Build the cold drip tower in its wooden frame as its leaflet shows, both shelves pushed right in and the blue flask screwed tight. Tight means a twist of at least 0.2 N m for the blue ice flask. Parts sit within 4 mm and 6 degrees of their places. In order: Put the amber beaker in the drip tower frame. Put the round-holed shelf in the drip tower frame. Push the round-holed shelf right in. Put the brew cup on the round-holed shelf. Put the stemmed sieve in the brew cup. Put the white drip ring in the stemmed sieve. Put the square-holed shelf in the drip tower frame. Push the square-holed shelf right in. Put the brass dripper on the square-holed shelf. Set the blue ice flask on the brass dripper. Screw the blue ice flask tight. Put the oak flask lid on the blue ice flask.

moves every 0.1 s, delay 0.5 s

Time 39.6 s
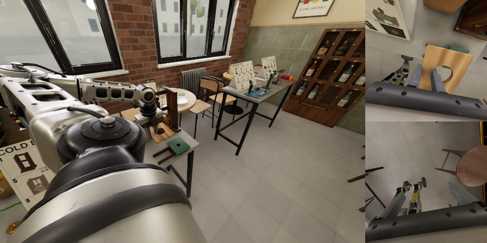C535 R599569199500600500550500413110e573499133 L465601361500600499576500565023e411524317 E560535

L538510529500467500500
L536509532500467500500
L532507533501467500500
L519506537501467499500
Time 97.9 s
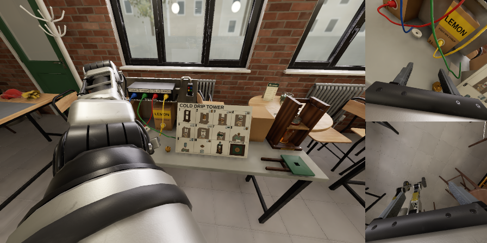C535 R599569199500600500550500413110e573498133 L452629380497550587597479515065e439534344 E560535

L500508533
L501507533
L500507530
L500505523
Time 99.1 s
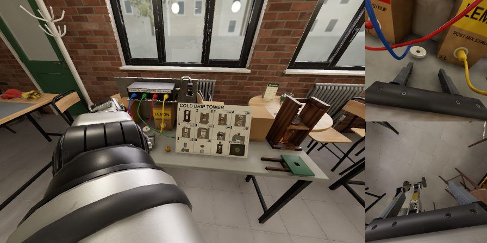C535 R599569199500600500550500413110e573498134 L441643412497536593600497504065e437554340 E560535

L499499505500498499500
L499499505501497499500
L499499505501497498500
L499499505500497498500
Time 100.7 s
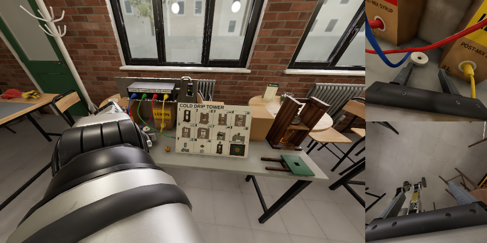C535 R599569199500600500550500413110e573498134 L439642420485533593597489520065e439558340 E560535

L496500504500496500500
L496500504500496500500
L497500505499496501500
L498501504499497501500
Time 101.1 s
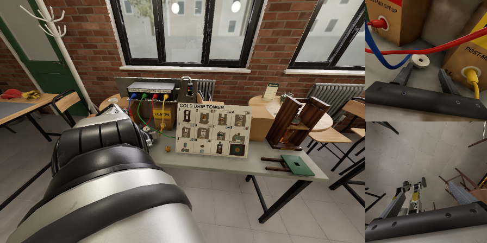C535 R599569199500600500550500413110e573498134 L438642422480533592596487525065e439560339 E560535

L497501504500497501500
L497500504500496501500
L497500505499496501500
L497501504499497501500
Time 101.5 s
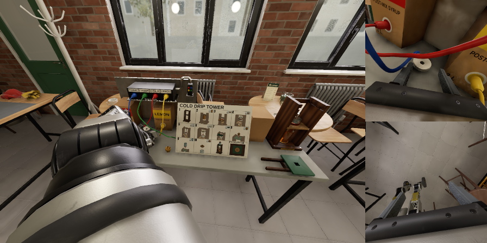C535 R599569199500600500550500413110e573498134 L436642424473533590594488532065e441562339 E560535

L497501504499497501500
L497501505499497501500
L497501505499497502500
L497501504499497502500
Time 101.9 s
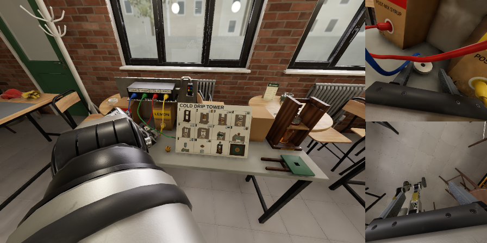C535 R599569199500600500550500413110e573498134 L435642426468533589592490537065e442564339 E560535

L497501504499497502500
L496501504498498501500
L496501504498498501500
L496500504499497502500
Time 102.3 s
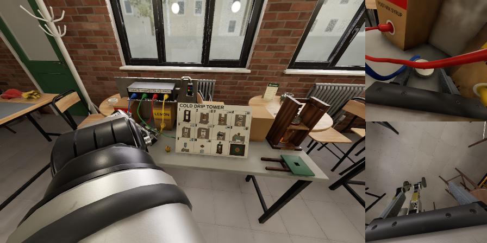C535 R599569199500600500550500413110e573498134 L434643428463534587591492542065e444566339 E560535

L497501504499497502500
L497501504498498502500
hold
hold
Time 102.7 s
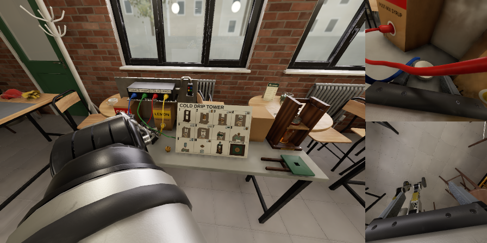C535 R599569199500600500550500413110e573498134 L432643430459535584589495545065e446568339 E560535

L500500500500500500460
L500499500500500500460
L500500500500500500490
L499500500501500500490
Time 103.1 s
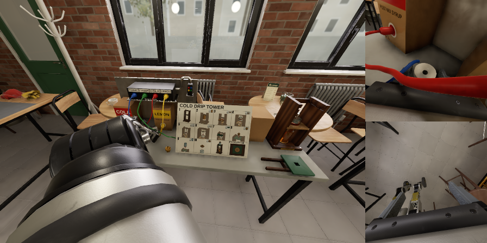C535 R599569199500600500550500413110e573498134 L431644432456536582588499548065e448570339 E560535

L500500500501500500490
L500500500
hold
hold
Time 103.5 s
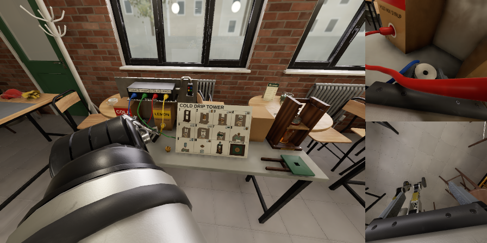C535 R599569199500600500550500413110e573498134 L431644432456536582588499548052e448570339 E560535

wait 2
L502499498501501499500
L505498495502503498500
L506497493502505497500
L507496491503506496500
L507496490503507496500
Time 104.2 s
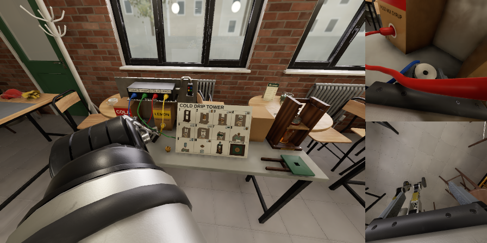C535 R599569199500600500550500413110e573498134 L431644432456535582588498548052e449570339 E560535

L507498490502508497500
L507498489501508497500
L508498488501509498500
L508498487501511501500
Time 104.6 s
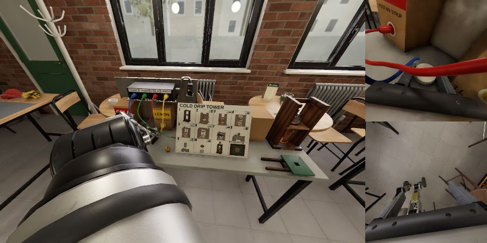C535 R599569199500600500550500413110e573498134 L434642429463534586591493542052e444566339 E560535

L508499484499513502500
L507499482498513503500
L505499480498512505500
L503497474499508504500
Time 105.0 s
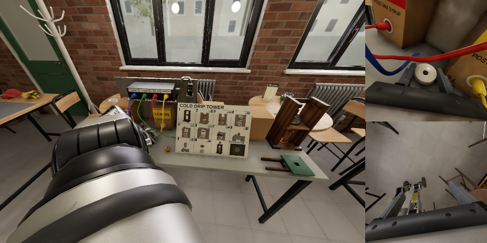C535 R599569199500600500550500413110e573498134 L436641424474534591594488532052e441562339 E560535

L501495467499504503500
L500493464500502502500
L500492462500502501500
L501492461
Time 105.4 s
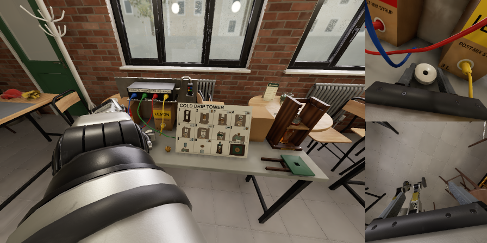C535 R599569199500600500550500413110e573498134 L440641417490534593599492513052e438556340 E560535

L502491459500501501500
L505489456500501501500
L508486454
L511482451
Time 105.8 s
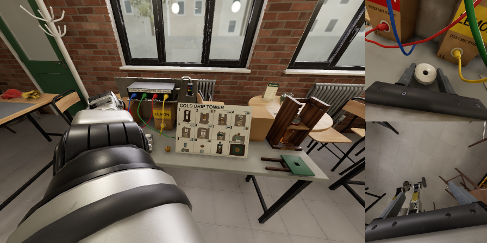C535 R599569199500600500550500413110e573498134 L440638400495535593600496506052e436547342 E560535

L514480448501501500500
L516478447
L517479448
L517481453
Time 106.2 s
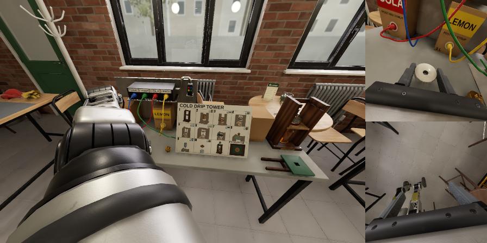C535 R599569199500600500550500413110e573498134 L443633380496536593600497505052e436543342 E560535

L515484460
L510489471
L506494482500500500500
L503497492e496504496
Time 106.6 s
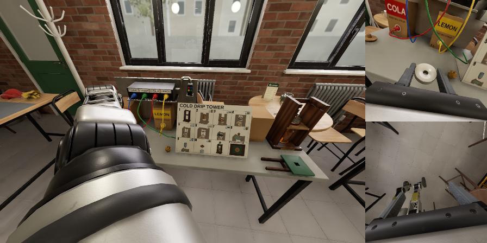C535 R599569199500600500550500413110e573498134 L448625360497536593600497504052e436542342 E560535

L501499498e497501497
Le497500498
hold
hold
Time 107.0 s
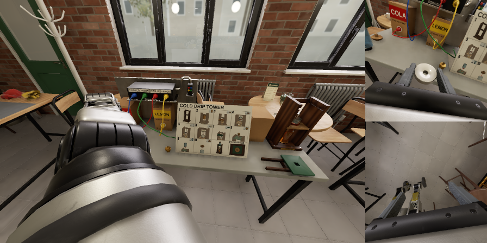C535 R599569199500600500550500413110e573498134 L454619344497536593600497504052e434548340 E560535

B500500499
B500500491
B500500476
R500500499 B500500459
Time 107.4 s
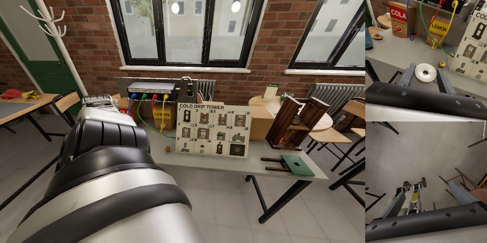C535 R599569199500600500550500413110e573498134 L454618343497536593600497504052e432549338 E560535

L501499500 B500500446
B500500438
R500500499 L501500500 B500500434
B500500436
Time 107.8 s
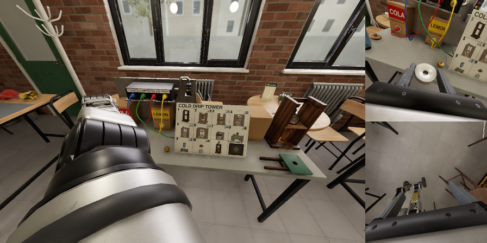C535 R599569199500600500550500413110e574498134 L454618343497536593600497504052e431549338 E560535

B500500442
B500500453
R500500501 B500500467
L499500500 B500500484
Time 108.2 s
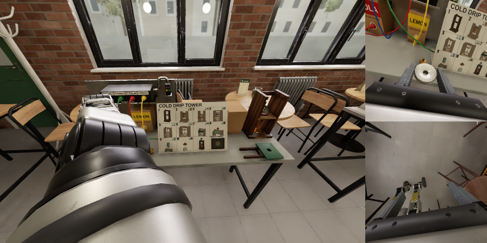C535 R599569199500600500550500413110e573499133 L454618343497536593600497504052e432549338 E560535

R500500501 L498500500 B504500497
R500500501 B514500501
B527500501
B539500500
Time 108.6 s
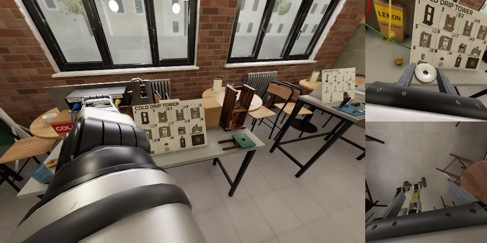C535 R599569199500600500550500413110e573499133 L454618343497536593600497504052e432549339 E560535

B549500500
L501500500 B556500500
B561500501
B562500501
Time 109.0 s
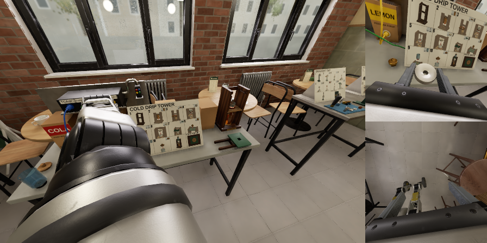C535 R599569199500600500550500413110e572499133 L454618343497536593600497504052e432549338 E560535

B561500500
B557500500
B551500500
B542500500
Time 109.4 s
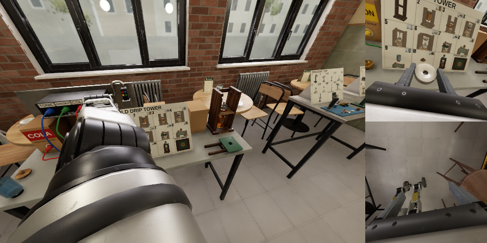C535 R599569199500600500550500413110e573498134 L454618343497536593600497504052e432549339 E560535

B531500500
B518500500
B506500499
B500500491
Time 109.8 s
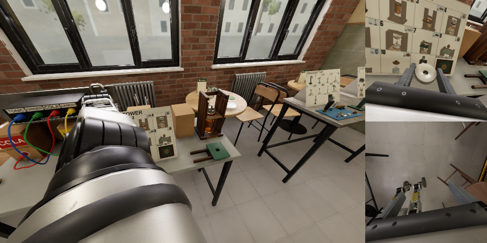C535 R599569199500600500550500413110e570498132 L454618343497536593600497504052e429549337 E560535

B499500476
L501500500 B500500459
R501500499 B501500446
B501500438
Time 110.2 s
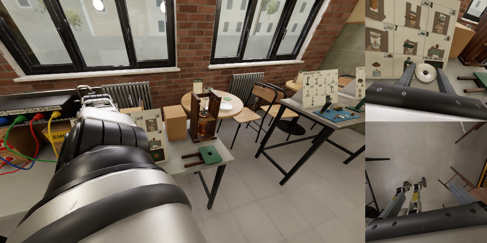C535 R599569199500600500550500413110e573498133 L454618343497536593600497504052e432549338 E560535

L501499500 B500500434
B500500434
B500500438
B500500446
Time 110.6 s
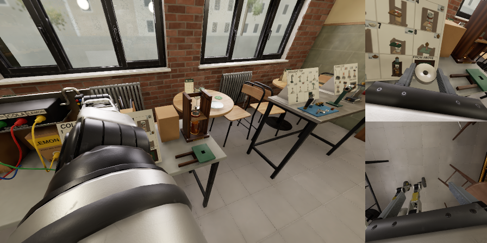C535 R599569199500600500550500413110e573498133 L454618343497536593600497504052e432549338 E560535

B500500458
L499500500 B500500473
R500500501
L498501500
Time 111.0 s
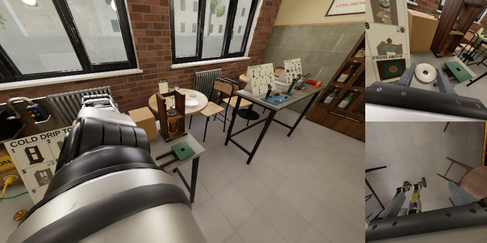C535 R599569199500600500550500413110e573499133 L455618343497536593600497504052e432549339 E560535

R500500501
hold
hold
L502496505
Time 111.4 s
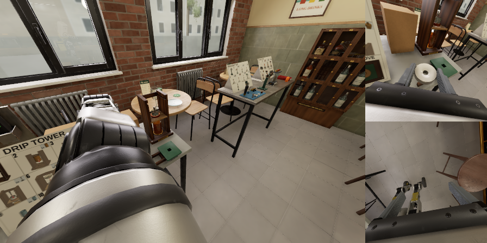C535 R599569199500600500550500413110e573499133 L454618343497536593600497504052e432549339 E560535

L505492512
L510486523
L514480532
L516475540500497500500
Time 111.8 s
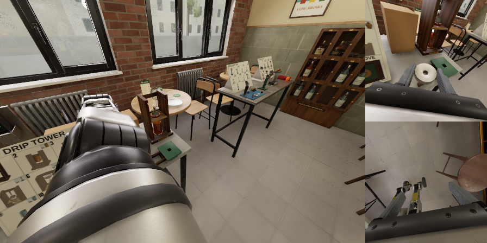C535 R599569199500600500550500413110e573498134 L454618343497536593600497504052e432549338 E560535

L517471545500493500500
L517469548500488501500
L516468549500482501500
L516467549500477501500
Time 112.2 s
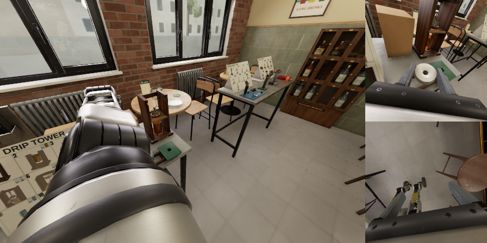C535 R599569199500600500550500413110e573498134 L457614351497536593600497504052e435543342 E560535

L515468547500475501500
L513472542500476501500
L511477535499479501500
L507484524499486500500
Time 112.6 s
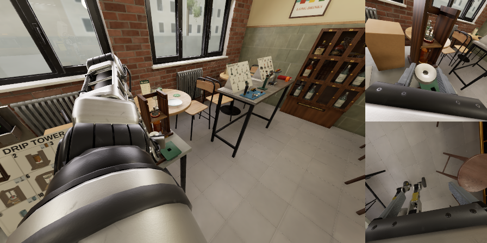C535 R599569199500600500550500413110e573498134 L465599374480536591597498522052e445518346 E560535

L504491514500492500500
L502496507
L500499502501499501500
hold
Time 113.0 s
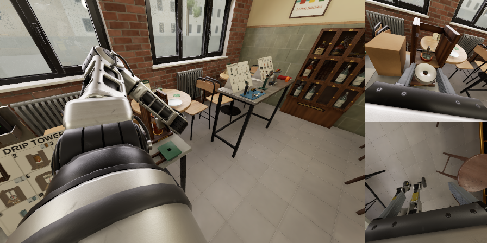C535 R599569199500600500550500413110e573498134 L472587392448536578583500555052e443523345 E560535

L500500500500500500500
hold
hold
L497501504
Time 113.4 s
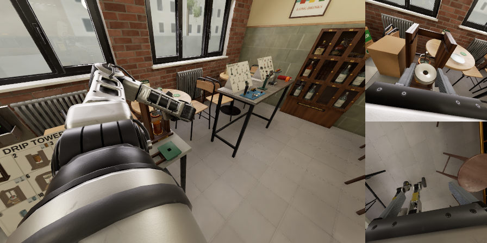C535 R599569199500600500550500413110e573498134 L473584396443536574579500561052e442529346 E560535

L493501510
L487501516500500499500
L483501522501500499500
L480502525
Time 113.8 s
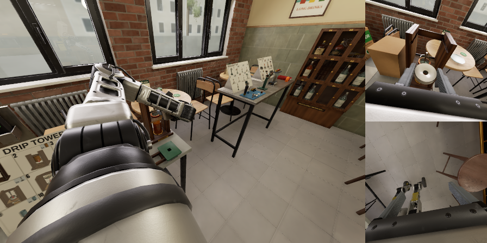C535 R599569199500600500550500413110e573498134 L473584396442536574579500562052e442530346 E560535

L479502526
L480501526
L483500524
L486500519
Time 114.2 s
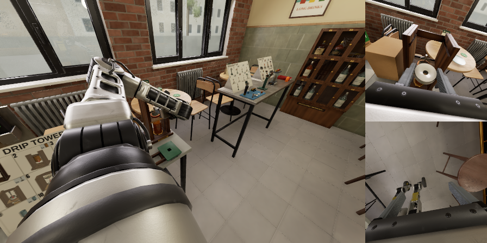C535 R599569199500600500550500413110e573498134 L468585402443536574579499562052e442525346 E560535

L488501515
L491501511
L494502508
L497501504
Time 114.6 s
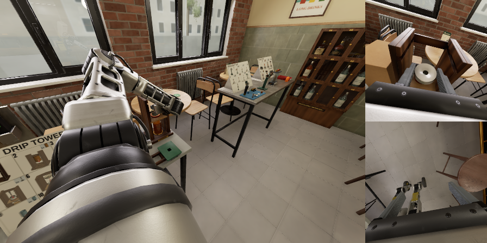C535 R599569199500600500550500413110e573498134 L459586413443535574579499562052e443520345 E560535

L499500501
hold
hold
hold
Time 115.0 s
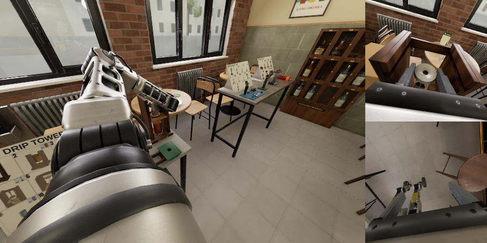C535 R599569199500600500550500413110e573498134 L454586420443536574579499562052e443520345 E560535

hold
L499499500
L499501500
L500503500
L500505500
L500506500
L500506500
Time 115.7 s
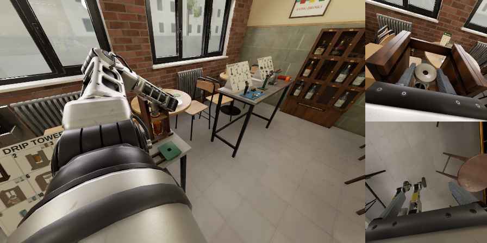C535 R599569199500600500550500413110e573498134 L454586420443536574579499562052e443520345 E560535

L499505499
L499505499
L500506500
L501505500
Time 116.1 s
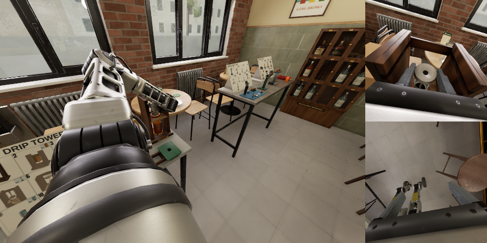C535 R599569199500600500550500413110e573498134 L454588420443536574579499562052e443522345 E560535

L500505500
L500505500
L500506500
L500506500
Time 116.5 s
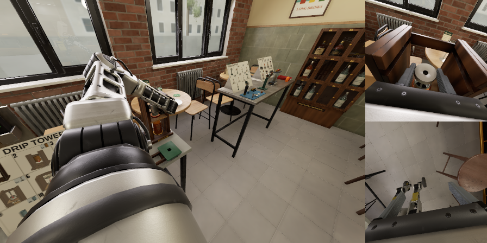C535 R599569199500600500550500413110e573498134 L454590420443536574579499562052e442523345 E560535

L500505500
L500504500
L500504500
L500504500
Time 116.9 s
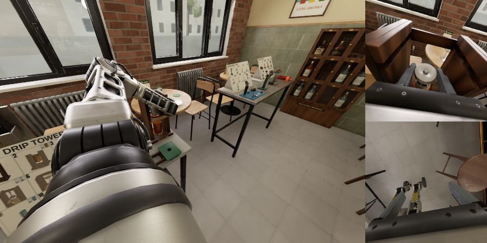C535 R599569199500600500550500413110e573498134 L454593420443536574579499562052e442527346 E560535

L500504500
L500504500
L500504500
L500504500
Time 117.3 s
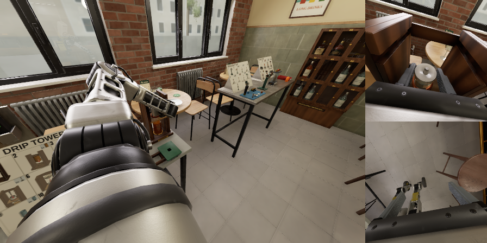C535 R599569199500600500550500413110e573498134 L454595420443536574579499562052e442529346 E560535

L500500500
hold
hold
hold
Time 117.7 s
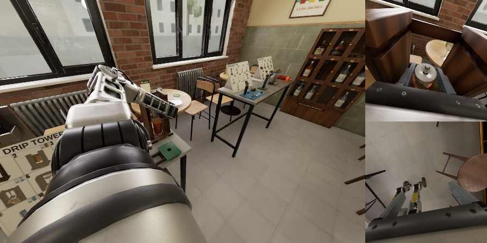C535 R599569199500600500550500413110e573498134 L454596420443535574579499562052e441531346 E560535

hold
hold
L499500500500500500514
hold
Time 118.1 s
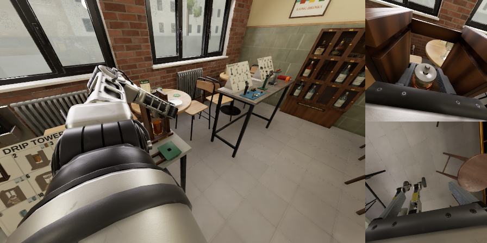C535 R599569199500600500550500413110e573498134 L454596420443535574579499562052e441531346 E560535

hold
hold
L504500495
L508499489
L515496481
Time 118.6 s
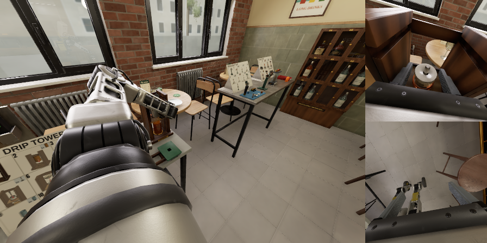C535 R599569199500600500550500413110e573498134 L453596420443535574579499562066e441531346 E560535

L521495473
L525495468500500499500
L525496467499500499500
L523501468496500497500
L520507470492499494500
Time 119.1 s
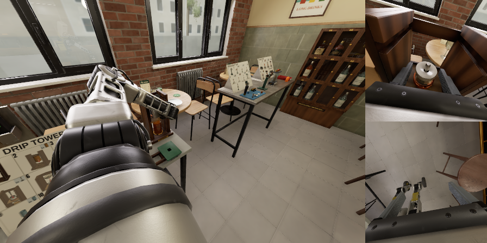C535 R599569199500600500550500413110e573498134 L455596418443535574579499561066e441530346 E560535

L516514474487499490500
L512521478482500486540
L508526481478500483540
L506529482476500482535
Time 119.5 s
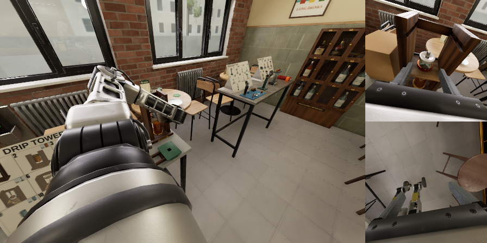C535 R599569199500600500550500413110e573498134 L465594405443537574579499561066e441532346 E560535

L505529482475500481500
L506528481475500480500
L507527480475500480500
L507526480475500481500
